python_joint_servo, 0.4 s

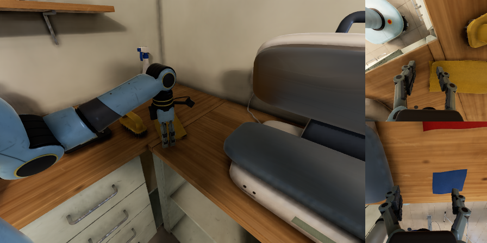R joints 27 26 88 25 -115 -1, 485 -406 109, 0 0 -100, 0 -100 0, 104. L joints 6 29 101 30 -105 158, 397 393 28, 1 0 -100, 45 89 0, 50. Torso joints 553. Camera 135 61 390, 60 57 -56, 69 -72 0
right.servo_j([0.466, 0.446, 1.544, 0.439, -2.003, -0.013])
right.gripper.move(0.104)
left.servo_j([0.110, 0.506, 1.762, 0.523, -1.826, 2.766])
left.gripper.move(0.050)
torso.move(0.553)

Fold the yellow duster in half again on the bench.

right.servo_j([0.464, 0.447, 1.547, 0.442, -2.003, -0.012])
left.servo_j([0.264, 0.431, 1.560, 0.408, -1.795, 2.660])
